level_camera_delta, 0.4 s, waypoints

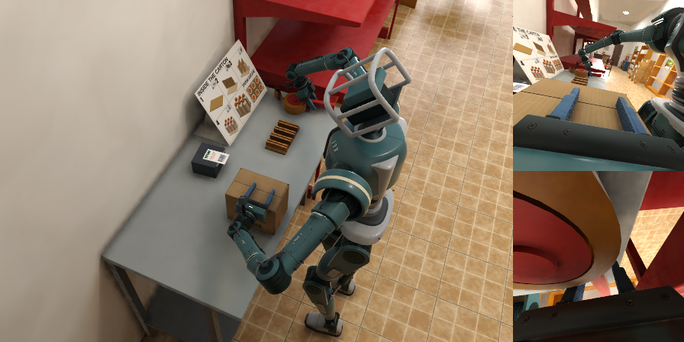R 263 1548 1665, 52 84 -13, 26 0 97, 44. L 9 1393 1034, 43 2 90, 90 0 -43, 66. Base. Camera 2432, -1 78 63, 100 1 0

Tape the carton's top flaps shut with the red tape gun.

R499500501500500500460 L499506499499499501499 B500500500
